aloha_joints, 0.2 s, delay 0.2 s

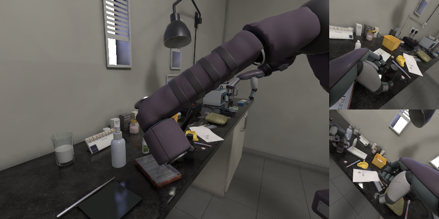R joints -60 37 -13 82 20 30 -31, 505 288 931, 7 23 -97, 41 88 24, 54, tips 15 8 140, 21 77 141, 4 77 140, -13 77 136, -27 80 120. L joints 65 17 -14 90 65 78 -57, 334 592 800, 42 -72 -56, -86 -51 1, 28, tips 16 -15 140, 25 -58 142, 6 -58 140, -9 -36 58, -23 -35 52. Torso joints 305. Camera -154 770 1055, 95 -19 -23, -19 -98 2
[1.128, 0.298, -0.250, 1.567, 1.136, 1.366, -0.987, 0.24, 0.016, -0.015, 0.140, 0.025, -0.058, 0.142, 0.006, -0.058, 0.140, -0.009, -0.036, 0.058, -0.023, -0.035, 0.052, -1.046, 0.637, -0.229, 1.440, 0.357, 0.519, -0.547, 0.48, 0.015, 0.008, 0.140, 0.021, 0.077, 0.141, 0.004, 0.077, 0.140, -0.013, 0.077, 0.136, -0.027, 0.080, 0.120, 0.305]

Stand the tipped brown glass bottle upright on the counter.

[1.129, 0.299, -0.250, 1.567, 1.136, 1.366, -0.987, 0.49, 0.016, 0.000, 0.140, 0.025, -0.077, 0.141, 0.006, -0.078, 0.141, -0.009, -0.033, 0.063, -0.023, -0.033, 0.056, -1.047, 0.638, -0.229, 1.439, 0.356, 0.520, -0.546, 0.48, 0.015, 0.007, 0.140, 0.021, 0.077, 0.140, 0.004, 0.077, 0.140, -0.013, 0.077, 0.136, -0.027, 0.080, 0.120, 0.305]
